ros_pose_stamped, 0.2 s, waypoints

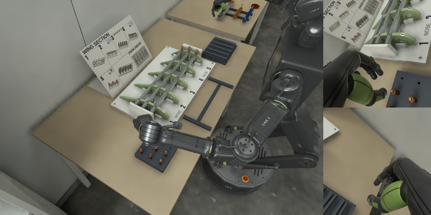R 474 -445 184, 0 1 -100, 100 -1 0, 11, tips 15 28 125, 15 65 126, 7 43 74, -10 40 66, -22 39 60. L 490 509 121, 7 -3 -100, -64 76 -7, 25, tips 15 -27 125, 24 -67 125, 6 -67 125, -10 -40 66, -21 -39 60. Base. Camera 239 909 884, 26 -56 -78, -90 -43 0
right_pose: {position: {x: 0.4745, y: -0.4448, z: 0.1837}, orientation: {x: -0.711, y: -0.703, z: -0.001, w: 0.003}}
right_gripper: {position: 0.0111}
right_thumb: {thumb_x: 0.0154, thumb_y: 0.0283, thumb_z: 0.1247}
right_index: {index_x: 0.0153, index_y: 0.0654, index_z: 0.1256}
right_middle: {middle_x: 0.0065, middle_y: 0.0434, middle_z: 0.0744}
right_ring: {ring_x: -0.0102, ring_y: 0.0404, ring_z: 0.0656}
right_little: {little_x: -0.0216, little_y: 0.0391, little_z: 0.0597}
left_pose: {position: {x: 0.4905, y: 0.5090, z: 0.1205}, orientation: {x: -0.343, y: 0.938, z: -0.026, w: 0.030}}
left_gripper: {position: 0.0251}
left_thumb: {thumb_x: 0.0147, thumb_y: -0.0270, thumb_z: 0.1247}
left_index: {index_x: 0.0242, index_y: -0.0669, index_z: 0.1253}
left_middle: {middle_x: 0.0062, middle_y: -0.0672, middle_z: 0.1250}
left_ring: {ring_x: -0.0098, ring_y: -0.0398, ring_z: 0.0661}
left_little: {little_x: -0.0215, little_y: -0.0387, little_z: 0.0599}
base: {forward: 0.0000, left: 0.0000, turn_left: 0.000}

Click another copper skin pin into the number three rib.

right_pose: {position: {x: 0.4745, y: -0.4446, z: 0.1837}, orientation: {x: -0.711, y: -0.703, z: -0.001, w: 0.003}}
right_gripper: {position: 0.0110}
right_thumb: {thumb_x: 0.0153, thumb_y: 0.0281, thumb_z: 0.1247}
right_index: {index_x: 0.0149, index_y: 0.0654, index_z: 0.1256}
right_middle: {middle_x: 0.0057, middle_y: 0.0440, middle_z: 0.0741}
right_ring: {ring_x: -0.0103, ring_y: 0.0403, ring_z: 0.0654}
right_little: {little_x: -0.0208, little_y: 0.0392, little_z: 0.0593}
left_pose: {position: {x: 0.4908, y: 0.5192, z: 0.0893}, orientation: {x: -0.346, y: 0.938, z: -0.020, w: 0.030}}
left_gripper: {position: 0.0255}
left_thumb: {thumb_x: 0.0146, thumb_y: -0.0270, thumb_z: 0.1247}
left_index: {index_x: 0.0240, index_y: -0.0673, index_z: 0.1254}
left_ring: {ring_x: -0.0099, ring_y: -0.0398, ring_z: 0.0661}
left_little: {little_x: -0.0214, little_y: -0.0387, little_z: 0.0597}
base: {forward: 0.0000, left: 0.0002, turn_left: 0.000}
